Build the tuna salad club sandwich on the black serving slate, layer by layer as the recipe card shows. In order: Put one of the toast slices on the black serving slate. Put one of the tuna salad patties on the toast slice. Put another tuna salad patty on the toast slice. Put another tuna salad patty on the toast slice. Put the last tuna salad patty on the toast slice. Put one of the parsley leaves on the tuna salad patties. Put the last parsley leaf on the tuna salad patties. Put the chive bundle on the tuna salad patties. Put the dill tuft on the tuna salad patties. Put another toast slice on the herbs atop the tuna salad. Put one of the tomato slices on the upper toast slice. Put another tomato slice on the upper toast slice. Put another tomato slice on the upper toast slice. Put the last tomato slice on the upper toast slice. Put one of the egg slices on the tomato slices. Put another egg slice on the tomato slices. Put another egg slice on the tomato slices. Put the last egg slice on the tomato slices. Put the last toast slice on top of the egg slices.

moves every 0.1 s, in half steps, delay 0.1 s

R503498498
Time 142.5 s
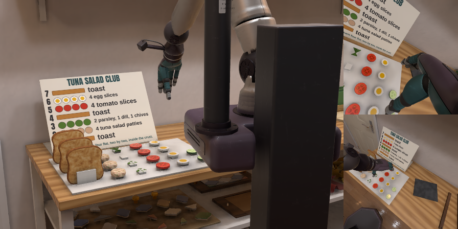C514 R495571606500600500480500598096t515488623i521606624m504606625r487607622l472604602e534455527

Rt500498499i500502499
Rt500492497i500509496m500505498r500503499
Rt498485492i500517490m500514492r500510495l499505497
Rt499481487i500521485m500518487r500513491l499511492
Rt502484487i500517487m500517487r500519485l498517485
Ri500511490m500511491r500514489l499513488
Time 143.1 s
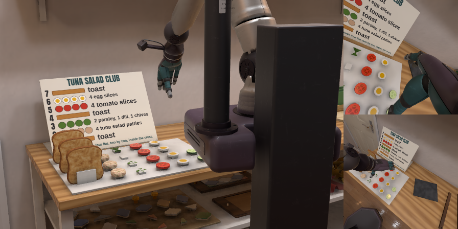C514 R495571606500600500480500598096t514469612i521623614m504622615r487618615l471613596e534455527

Rt500496496i500504495r500509492
Rt498499498m500502498l499505494
Rt499501500i500497501m500499501r500499501l500501499
R501492502500498504500t500504504i500495504m500495504r500496504l502496504
R497480507499498510500r500496504
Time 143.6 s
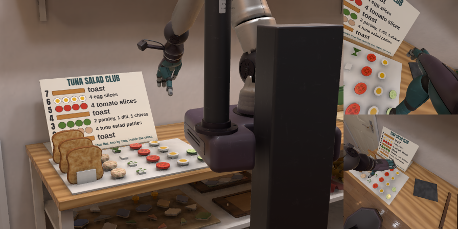C514 R495571606500600500480500598096t515465608i521627609m504628610r487628606l470622587e535455527

R495474515496494521500t500504504i500496504m500495505r500495504
R495476522493492530500t500503503i500497503m500497503
R494484529491490536500t500503502i500500501m500499500r500498502
R492494533489490540500t500505503i500496502m500497501
R490500534490490541500t500501501i500499501m500500501
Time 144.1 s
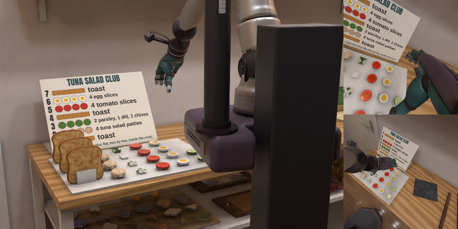C514 R492567610481598494474501597096t515471613i521623613m504623614r487624611l471619590e549456535

R490502534490490541500t500503501i500496502m500498501
R494500529491492536500t500509504i500494503m500497501
R496500524493494530500t500499499i500501499m500500499
R498500513495496519500m500502499
R499500505497498511500
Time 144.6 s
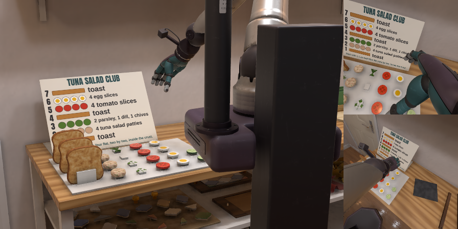C514 R490568615461591487469500595096t515475615i521620615m504621615r487624611l471619590e569465548

Rm500501500
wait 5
R502498496
hold
hold
R502498496
hold
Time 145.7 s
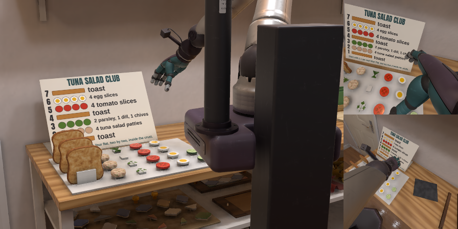C514 R489568616458590486469500595096t515471613i521622613m504623615r487624611l471619590e574468550

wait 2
B504497506
B515491520
B529483538
B541476553
B547473562
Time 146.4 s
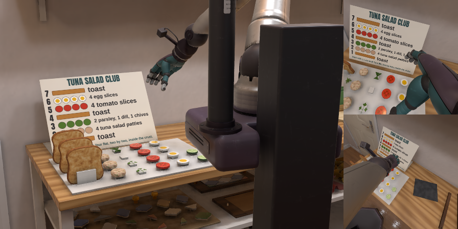C514 R484567617459590484464500593096t515471613i521622613m504623615r487624611l471619590e573468557

B546473562
B540477554
B528483538
B514492519
hold
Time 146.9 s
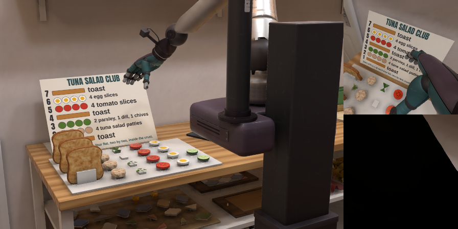C514 R466568626463590476446500584096t515471613i521622613m504623615r487624611l471619590e565468582

R500496493
hold
hold
hold
hold
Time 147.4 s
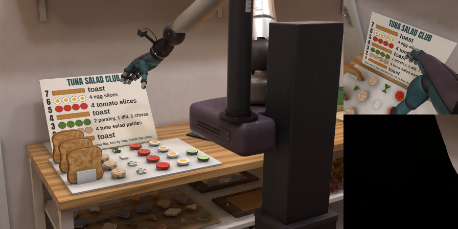C514 R465568625463590476446500584096t515471613i521622613m504623615r487624611l471619590e564468583

hold
R499506482499508503500
R493516469496518505500
R488522449495528508500
R484524439495536510500
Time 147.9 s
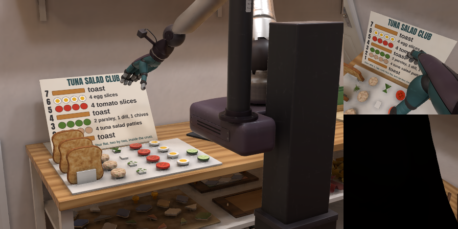C514 R465569623461589477449500586096t515471613i521622613m504623615r487624611l471619590e560466581

R485524432497540514500
R487524433497542514500
R486526431498544515500e389486413
R484528428498544515500e398498421
R483532422498546515500
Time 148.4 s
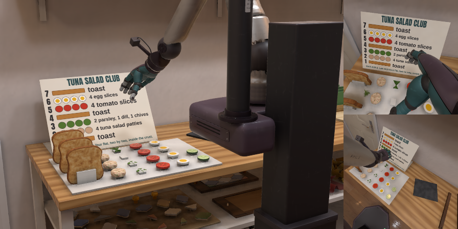C514 R460575609447584487476500597096t515471613i521622613m504623615r487623611l471619590e531458560

R482532417499546514500
R483532414499546514500
R481534415499546514500
R481534418502546515500
R479534419502546515500
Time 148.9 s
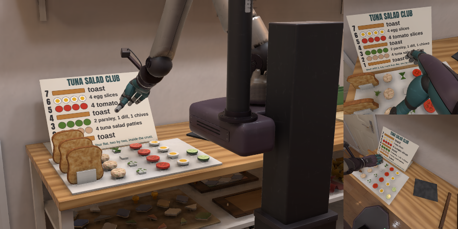C514 R456581595437578503506500600096t515471613i521622613m504623615r487623611l471619590e517461548

R481534418505546516500
R481536418505546516500
R482538420505546516500
R479538419507546515500
R476538418507546515500
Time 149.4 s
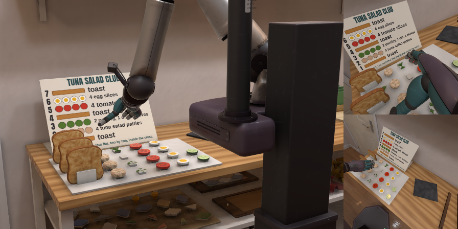C514 R451587579434570527537500593096t515471613i521622613m504623615r487623611l471619590e501470537

R475538420508546514500
R476538418508546514500
R476536418509546511500
R476534418509546511500
R475534420511546510500
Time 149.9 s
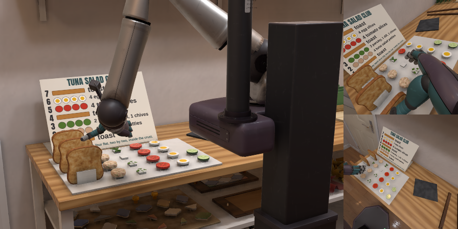C514 R445596562442560554568500573096t515471613i521622613m504623615r487623611l471619590e485487525

R475538420512544512500
R474544422513542511500
R479546435511536507500
R484544451508528505500
R492532472505518504500
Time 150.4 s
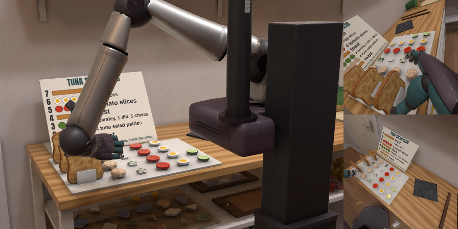C514 R440603549456552573586500552096t515471613i521622613m504623615r487623611l471619590e477502517

R497518488
hold
hold
hold
hold
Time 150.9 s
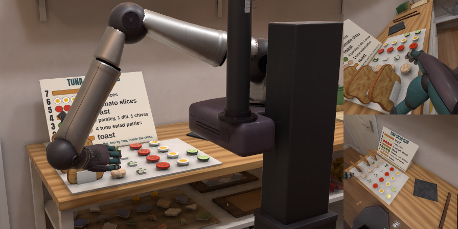C514 R439607545461550577589500545096t515471613i521622613m504623615r487623611l471619590e475510515

hold
hold
R501498502
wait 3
R496512516
R489526535
R483536553
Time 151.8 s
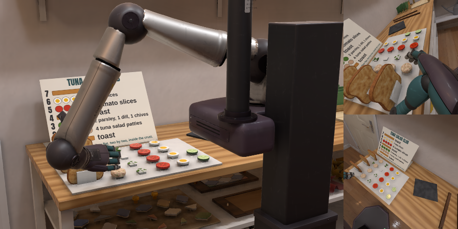C514 R439608547461550577589500545096t515471613i521622613m504623615r487623611l471619590e475510515

R481538558
R481534554
R480528545
R487518529
hold
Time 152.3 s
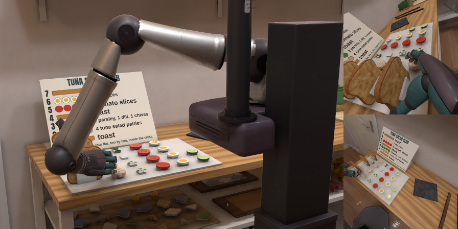C514 R434616558462550578590500544096t515471613i521622613m504623615r487623611l471619590e472518521

hold
hold
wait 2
Rt502499501i501493506m500494507
Rt506506506i501491506m500488506
Rt503516510i500488507m500486506
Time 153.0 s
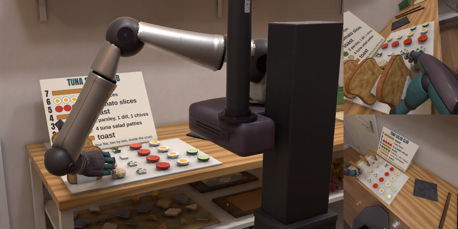C514 R434616558461550577589500545096t516471614i522619617m504620619r487623611l471619590e472518521

Rt497521508i500485506m500484504
Rt496521505i499485505m500486504
Rt495521502i499483504m500485503
Rt493520502i499482504m500484502
Rt497514503i500481504
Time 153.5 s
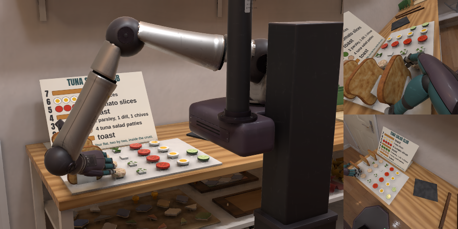C514 R434616559462550578590500544096t515485620i521606623m504606624r487623611l471619590e472518521

Rt502514504i500481504
Rt504515504i500481503m500487501
Rt503517504i500481503m500490501
hold
hold
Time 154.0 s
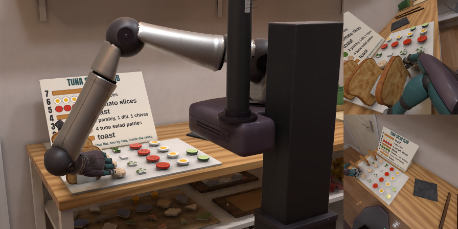C514 R434616558462550578590500544096t518481619i522602624m504603624r487623611l471619590e472518521

hold
R501474497e504482491
R500446496500502500500
R503408498498502501500
R517388508497502499500
R543406540488496496500
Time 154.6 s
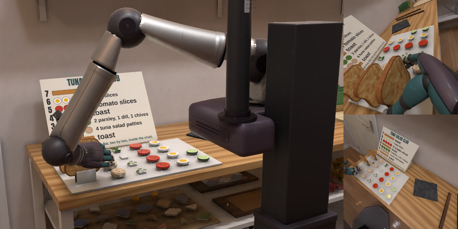C514 R433607558462550578590500544096t519481619i522602624m504602624r487623611l471619590e473513520

R568440573479492489500
R586474600472488484500
R591490608471490483500
R591500608468490482500e552430581
R591506604470490481500e550440579
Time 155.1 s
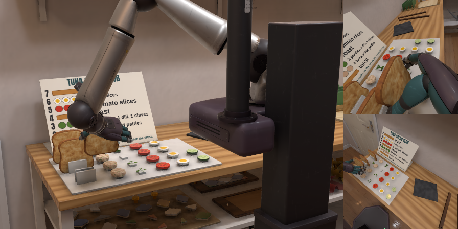C514 R449598576463567564587500550096t519481619i522602624m504602624r487623611l471619590e485488537

R592510606470490481500e553450580
R591512608470490481500e554458584
R594512612470492481500e558464584
R594510612470492481500e561468582
R594510609470492478500e561474578
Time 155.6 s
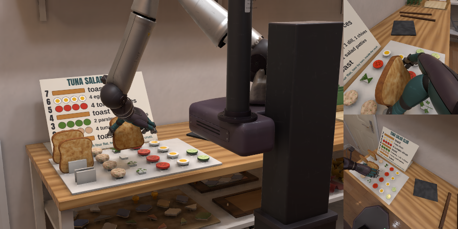C514 R468601598469584546583500556096t519481619i522602624m504602624r487623611l471619590e496479554

R595512606470490478500
R595516606470490478500
R595516606471490480500
R595514606473490479500
R594510604473490479500
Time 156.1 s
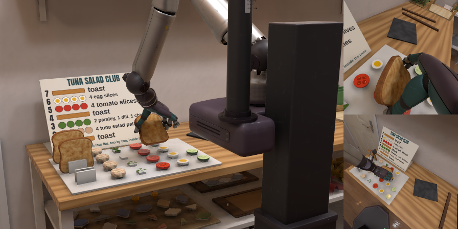C514 R485605617479594527579500561096t519481619i522602624m504602624r487623611l471619590e506477567

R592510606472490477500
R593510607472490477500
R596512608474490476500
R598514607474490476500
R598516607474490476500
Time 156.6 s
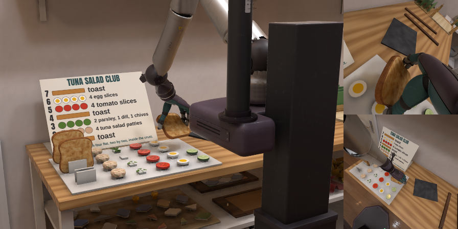C514 R505608638494600507575500566096t519481619i522602624m504602624r487623611l471619590e519479582

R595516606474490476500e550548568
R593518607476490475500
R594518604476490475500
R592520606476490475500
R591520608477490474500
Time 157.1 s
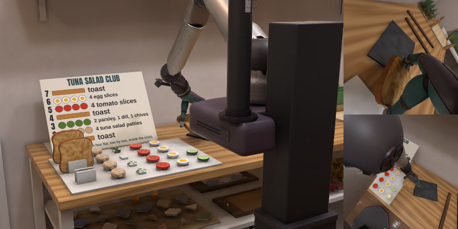C514 R524611660512599488570500571096t519481619i522602624m504602624r487623611l471619590e530489596

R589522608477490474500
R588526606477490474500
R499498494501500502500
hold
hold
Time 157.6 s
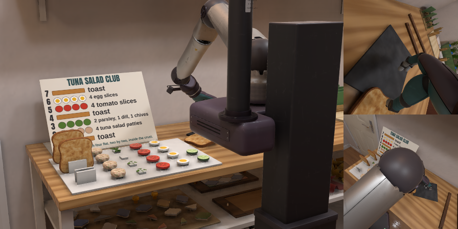C514 R535614673522595479567501574075t519500623i522585626m504594625r487623611l471619590e537501605

hold
hold
Rt499498500i500505500m500510500r500494504l500497504
Rt497479494i499526494m500521495r500493505l501494506
Rt497474492i499537486m500527488r500506495l499505495
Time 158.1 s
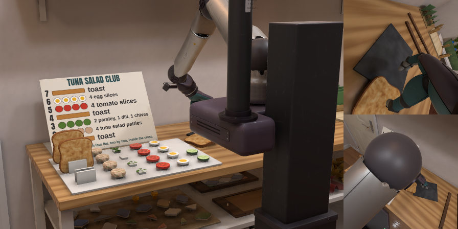C514 R534613671521596481568500574082t518498623i522589626m504600625r487620613l471618592e536499604

Rt501471485i500534483m500524485r500512490l498509490
Rt497482488m500514490
Rt498491492i500509493m500508494
Rt499495495
Rt501498497
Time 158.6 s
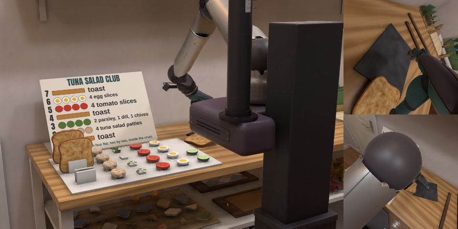C514 R533613670521596481568500574096t515465608i521629608m504629609r487631604l469625584e536499604

hold
Rt500502501i500497502m500497502r500498502l501497503
R501498497499494498500t500505505i500495505m500495505r500495504l502495505
R499498494498486497500m500495504r500495504l501496505
R495498489497474495500i500495504m500495504r500495504e489486490
R491496485496464493500t500503502r500497503l500501499e487480487
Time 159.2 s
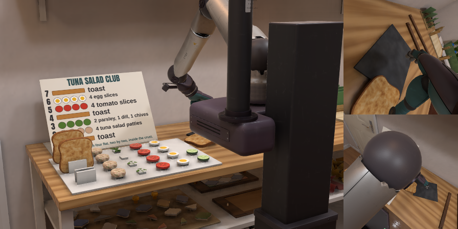C514 R533613670522596481564500577096t515468611i521625612m504625613r487626608l471619591e536499604

R488496484495456491500t500502502m500499500e486478485
R488496484495452491500t500505502i500496502m500498500e488478484
R490498483494452490500t500501500i500500501m500500501
R490496483497452490500t500503502i500498501m500499501
R490496483497452490500t500509505i500495502m500497501
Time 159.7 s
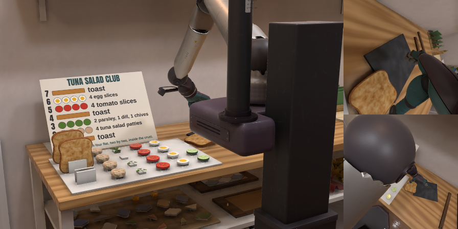C514 R531613667535593487534500594096t516472613i521621614m504623615r488623611l471619590e533493600

R489498481498452489500t499499500i500501499m500501500
R488498479498452489500t499494496m500502500
R487500478498452489500t500494497
R489498478500452488500
R489498478501452490500
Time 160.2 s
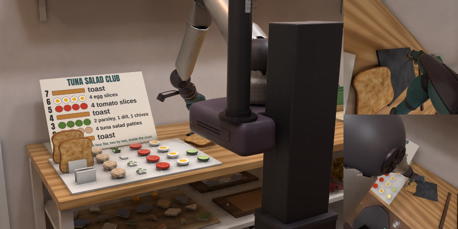C514 R529612664544590498504500600096t515471613i521622614m504623615r488623611l471619590e531489597

R492498479501452490500
R490498480501452490500
R492498479503452489500
R492498479504452491500
R492498479504452491500
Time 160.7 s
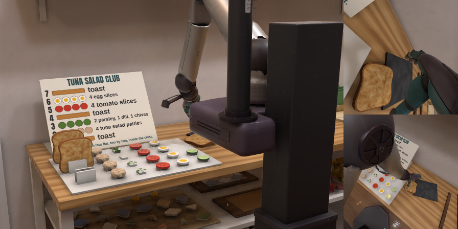C514 R527612661548586515470500595096t515471613i521622614m504623615r488623611l471619590e529486593

R492500479504452491500
R492504479505452490500
R493506481506454491500
R494514483506460494500
R496520486504468495500
